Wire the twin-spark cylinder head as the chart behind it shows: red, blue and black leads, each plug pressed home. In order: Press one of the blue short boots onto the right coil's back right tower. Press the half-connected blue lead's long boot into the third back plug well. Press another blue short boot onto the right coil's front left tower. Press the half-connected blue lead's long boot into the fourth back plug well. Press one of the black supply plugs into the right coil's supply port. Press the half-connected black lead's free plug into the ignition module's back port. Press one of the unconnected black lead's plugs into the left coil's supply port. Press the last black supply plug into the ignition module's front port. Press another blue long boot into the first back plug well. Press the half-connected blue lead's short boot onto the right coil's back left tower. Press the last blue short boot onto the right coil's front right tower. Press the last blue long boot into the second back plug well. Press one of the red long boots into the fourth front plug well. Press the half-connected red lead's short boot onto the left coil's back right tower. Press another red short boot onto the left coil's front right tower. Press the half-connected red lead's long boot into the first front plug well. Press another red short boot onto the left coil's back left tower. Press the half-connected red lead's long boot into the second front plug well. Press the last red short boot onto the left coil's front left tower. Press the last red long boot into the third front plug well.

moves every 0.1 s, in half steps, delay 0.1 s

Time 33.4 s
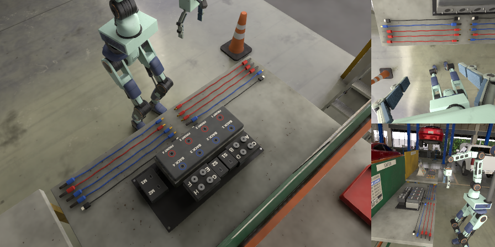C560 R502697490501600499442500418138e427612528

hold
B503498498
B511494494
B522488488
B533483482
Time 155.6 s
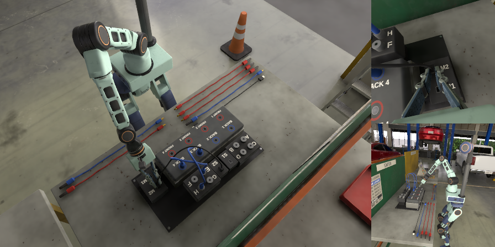C560 R467769327534583457424497435014e424639405

R497522499
R497526499
R497526499
R501502497500500500500
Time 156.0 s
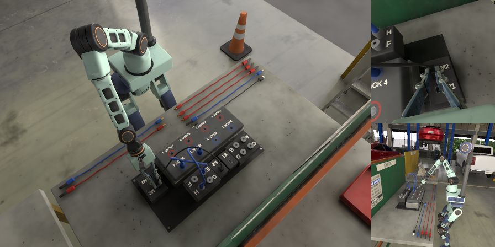C560 R467771327535583456424497435014e422640405

R499502498501500502500
hold
hold
hold
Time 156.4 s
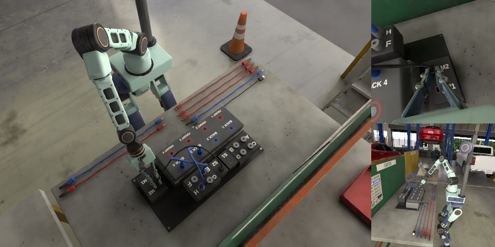C560 R467771327534583457424497435014e423640405

hold
R497500499501502502500
R497498499
R498496501
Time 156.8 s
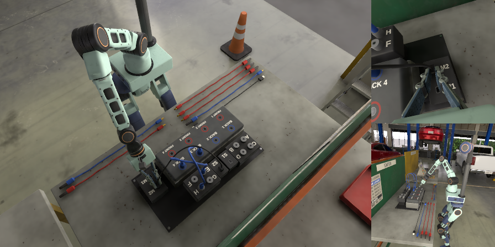C560 R467771327534583457424498435014e424639405

R498494501
hold
hold
hold
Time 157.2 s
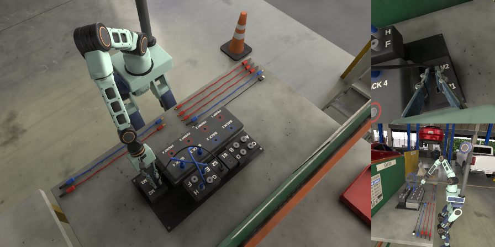C560 R467771327534584457424497435014e425639405

hold
hold
R496498500500500500514
R497500502500500500512
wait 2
R498492504
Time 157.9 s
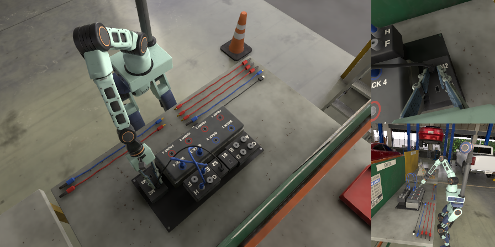C560 R466771327534584457424497435026e424639405

R492482510
R485470517
R479464520
R477460524
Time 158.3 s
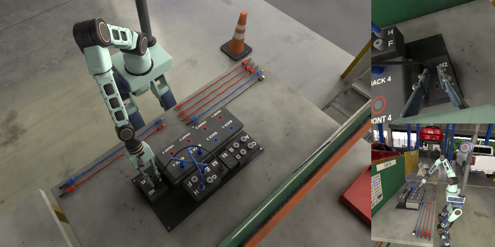C560 R465767329534584457424497435026e425636408

R478462525
R477464524
R476468522
R481474519
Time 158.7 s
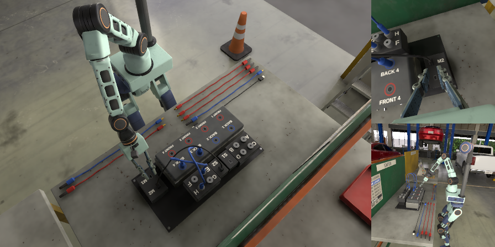C560 R460758335533584457424497435026e425628417

R484480512
R491490508
hold
hold
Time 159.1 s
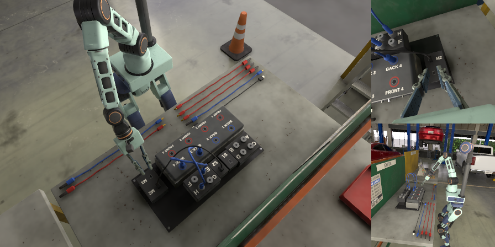C560 R456754338534584457424497435026e426625422

hold
R496482512505502504504
R491464527511504510500
R495444545518506514500
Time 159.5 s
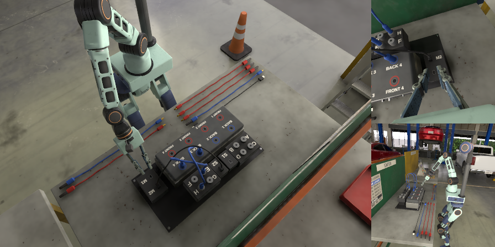C560 R456753339533585458423498436026e428624424

R498436560525510517497
R505434568526514519500
R515438573526516519500
R526448576527516516500
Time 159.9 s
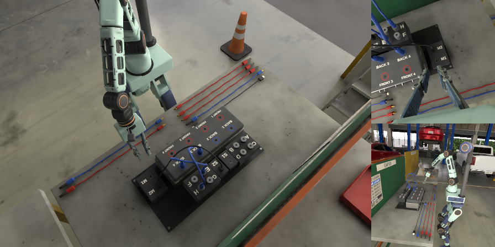C560 R455741349522592469420499440027e442616438

R533458576527518516500
R542464575526520515500
R548468574525522513500
R555470577524522511500
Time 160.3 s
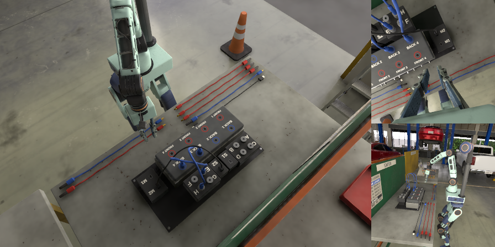C560 R463729368506599487412499452027e445613449

R562474581525522510500
R567480581524522508500
R570486579523524507500
R574488577522524505500
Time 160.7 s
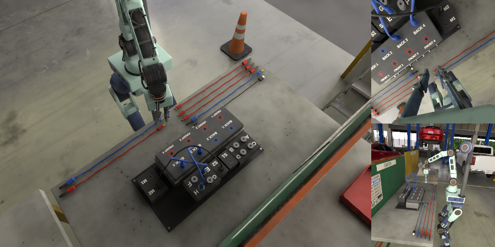C560 R476722385498600503406499467027e447613452

R574490577521522503500
R574494574521522503500
R574496574520522502500
R576500573519522500500
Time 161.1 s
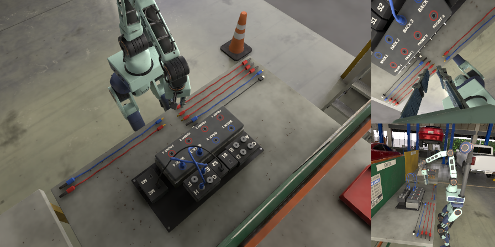C560 R492720402496598518401499484027e451614452

R575500571519522500500
R577502570519522500500
R579504566518522498500
R579506566518524498500
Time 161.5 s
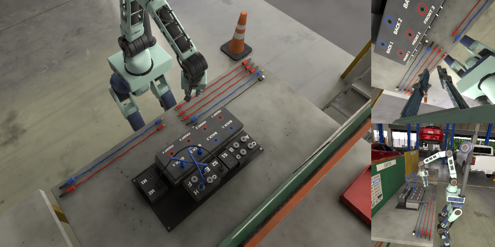C560 R510719417499595532400499501027e456615450

R577508567517522497500
R576510566516522495500
R577508563516522495500
R577510563516522495500
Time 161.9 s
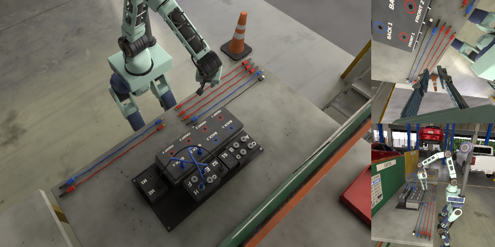C560 R527721431507590543402499517027e462617449

R578510560516522495500
R578514560515522493500
R578516560514522492500
R576520561512522493500
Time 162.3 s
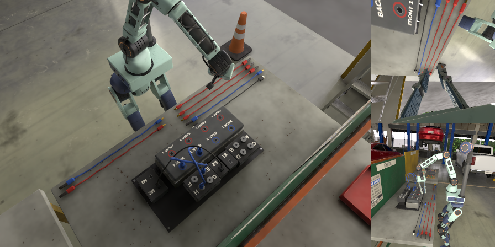C560 R545723445517584551406499533027e468619447

R575522559512522493500
R575522559514520492500
R575524557513520490500
R576528554511520491500
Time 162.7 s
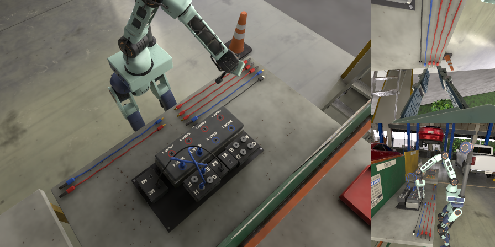C560 R562727458528578556412499547027e475622446

R574532555509520492500
R576534554509520492500
R574536555510520489500
R573542553510518489500
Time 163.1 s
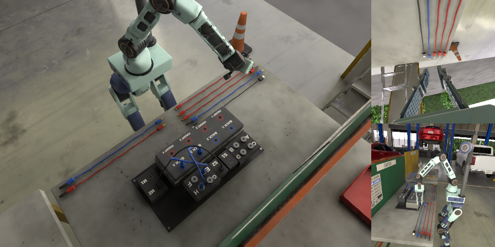C560 R579733470540572557419499559027e484627445

R571548550508518490500
R569554546506518491500
R564560545506516491500
R555568543505512490500e554564481
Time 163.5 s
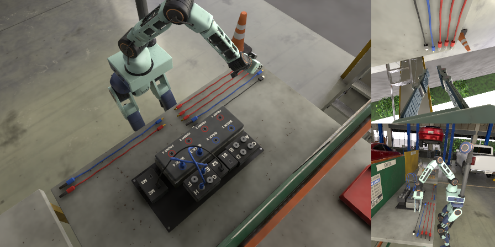C560 R595743481552565556427499569027e494637442

R549576538504512491500
R541574528503510493500
R532570518502506496500
R521560511502504496500
